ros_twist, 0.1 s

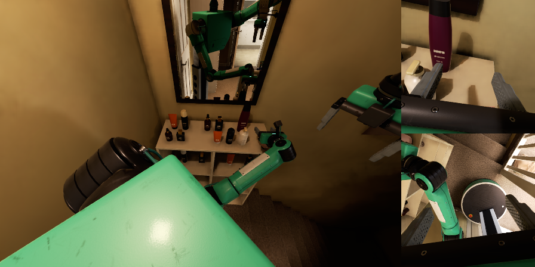R 543 -6 408, 5 1 -100, -16 -99 -2, 110. L 722 242 147, 63 69 -34, 74 -68 -1, 75. Camera 109 60 672, 46 53 -72, 75 -66 0

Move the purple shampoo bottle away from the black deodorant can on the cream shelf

right_twist: {linear: {x: 0.000, y: 0.000, z: 0.000}, angular: {x: 0.00, y: 0.00, z: 0.00}}
right_gripper: {position: 0.110}
left_twist: {linear: {x: 0.023, y: 0.153, z: 0.121}, angular: {x: -0.50, y: 0.53, z: -0.01}}
left_gripper: {position: 0.078}
